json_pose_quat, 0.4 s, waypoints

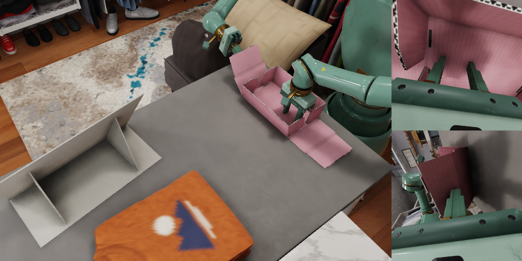R 488 -282 75, 2 96 -27, -1 -27 -96, 0. L 492 -15 15, 1 0 -100, -2 -100 0, 45. Base. Camera 1216 447 925, -36 -51 -78, -82 57 0
{"right": {"position": [0.488, -0.282, 0.075], "rotation": [0.606, -0.796, 0.011, -0.006], "gripper": 0.000}, "left": {"position": [0.492, -0.015, 0.015], "rotation": [0.000, -1.000, 0.011, -0.004], "gripper": 0.045}, "base": [0.000, 0.000, 0.000]}

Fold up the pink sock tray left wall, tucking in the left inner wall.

{"right": {"position": [0.488, -0.273, 0.076], "rotation": [0.601, -0.799, 0.010, -0.006]}, "left": {"position": [0.492, -0.015, 0.010], "rotation": [0.002, -1.000, 0.010, -0.004]}}
